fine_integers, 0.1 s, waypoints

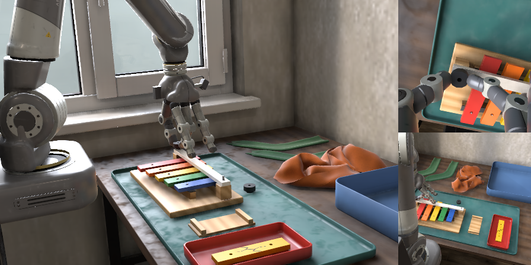R 417 144 846, 0 0 -100, 24 -97 0, 21, tips 0 -31 175, 30 103 174, 0 13 175, -30 99 175. Camera 22 -1067 1197, 34 91 -25, 93 -36 -5
41667,14422,84648,-31144,-3831,10,2072,0,-3075,17534,3034,10253,17369,0,1327,17490,-3034,9877,17518

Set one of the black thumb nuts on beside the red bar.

41491,14336,84665,-31374,540,3,659,0,-1453,17055,3034,10736,17039,0,-1049,16222,-3034,9885,17512
